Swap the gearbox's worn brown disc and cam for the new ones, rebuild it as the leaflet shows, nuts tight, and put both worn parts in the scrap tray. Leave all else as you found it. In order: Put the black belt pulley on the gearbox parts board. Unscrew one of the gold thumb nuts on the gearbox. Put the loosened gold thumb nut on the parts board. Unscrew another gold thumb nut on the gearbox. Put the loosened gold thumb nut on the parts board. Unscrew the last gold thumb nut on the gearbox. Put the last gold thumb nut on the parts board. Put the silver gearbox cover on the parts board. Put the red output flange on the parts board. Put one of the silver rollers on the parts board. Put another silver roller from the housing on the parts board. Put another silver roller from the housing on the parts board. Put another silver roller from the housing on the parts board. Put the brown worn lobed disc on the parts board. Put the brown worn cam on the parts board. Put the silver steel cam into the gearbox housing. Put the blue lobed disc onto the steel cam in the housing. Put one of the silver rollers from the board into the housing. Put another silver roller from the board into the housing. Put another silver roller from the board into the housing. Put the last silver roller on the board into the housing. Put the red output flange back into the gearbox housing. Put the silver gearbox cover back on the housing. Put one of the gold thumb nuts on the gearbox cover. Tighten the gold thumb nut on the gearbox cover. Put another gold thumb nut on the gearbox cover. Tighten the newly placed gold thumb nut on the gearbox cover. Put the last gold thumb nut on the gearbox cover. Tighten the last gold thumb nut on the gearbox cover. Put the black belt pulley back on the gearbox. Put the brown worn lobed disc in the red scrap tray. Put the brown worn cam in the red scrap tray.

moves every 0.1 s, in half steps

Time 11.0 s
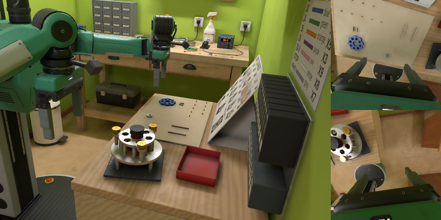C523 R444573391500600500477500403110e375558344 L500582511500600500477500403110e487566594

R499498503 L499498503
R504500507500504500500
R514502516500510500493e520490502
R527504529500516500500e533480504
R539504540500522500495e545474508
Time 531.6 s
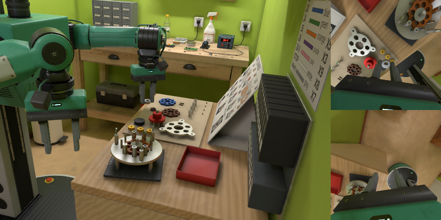C523 R447581377500600500404500474046e364551344 L489589470500600500405500467024e492547562

L497484446500534500500
L493488441500530500500
L490494434499526498500
L490496425499522498500
L488498420497518499500
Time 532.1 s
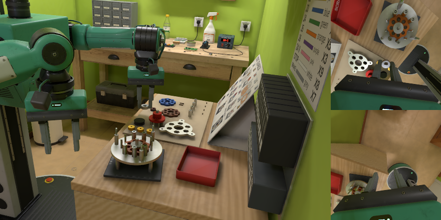C523 R447581377500600500404500474046e364551344 L488586452500600501400500493024e489546544

L485498417498516501500
L485500417500514500500
L486508420499514498500
L487520429497514499500
L492538456497508499500
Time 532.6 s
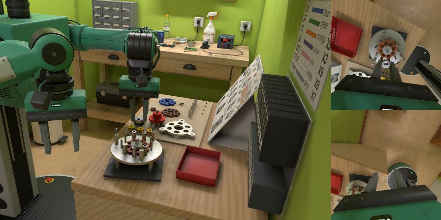C523 R447581377500600500404500474046e364551344 L484589430500600501400500507024e482547523

L495550485e492522484
Re502500499 L499546503
L499530504e500518500
Re498490501 L497510503
L497508503
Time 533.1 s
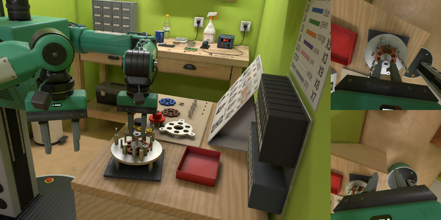C523 R447581377500600500404500474046e364552344 L483599428500600500400500508024e482551521

hold
hold
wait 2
L499496503
hold
L499496504
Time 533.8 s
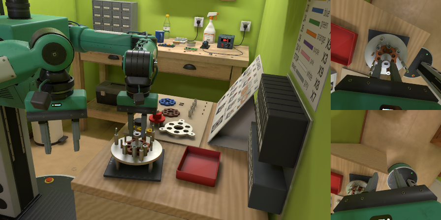C523 R447581377500600500404500474046e364551344 L484599428500600500400500508024e482550522

hold
L499496503
hold
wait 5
L498500501500498500500
L497504499500494500500
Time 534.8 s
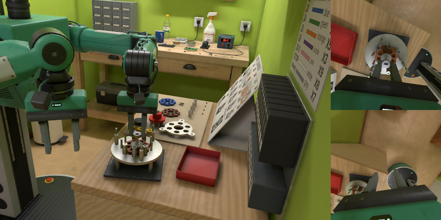C523 R447581377500600500404500474046e364551344 L484599428500600500400500507024e482550521

L497504499
L498504501
hold
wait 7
L499498503
L499500503
